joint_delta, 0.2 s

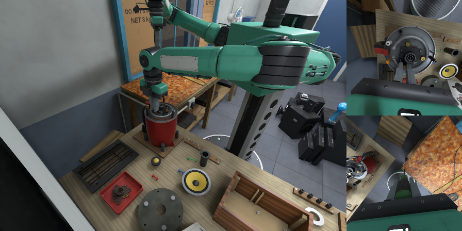R joints 115 57 -88 110 111 -107 -109, 499 -296 401, 0 0 -100, -26 -97 0, 29. L joints 103 12 -105 79 -75 80 87, 639 -5 216, 0 0 -100, -39 92 0, 9. Torso joints 602. Base. Camera 837 516 602, -39 -69 -61, -88 46 4

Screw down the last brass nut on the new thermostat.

R500500500500500500500471 L487504520501484515254491 B500500500
